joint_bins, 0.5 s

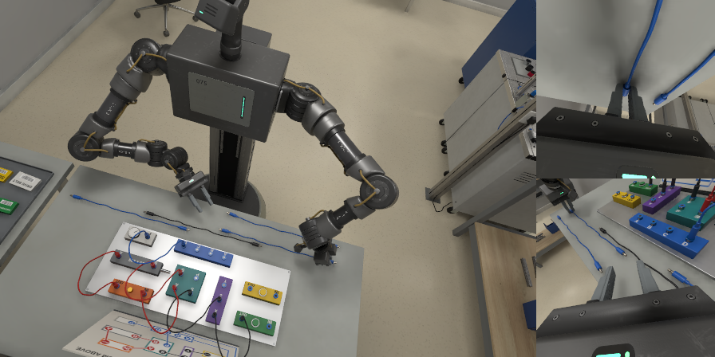R joints 47 29 -114 131 34 -51 -147, 350 23 892, 48 72 -50, 83 -55 0, 38. L joints 92 51 -136 108 -74 -28 -118, 394 533 837, -1 50 -86, -100 -1 0, 12. Torso joints 776. Base. Camera 885 224 1986, -56 0 -83, -24 96 16

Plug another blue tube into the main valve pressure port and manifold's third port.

127 128 128 126 128 130 128 89 153 139 134 152 122 148 127 0 131 128 128 128
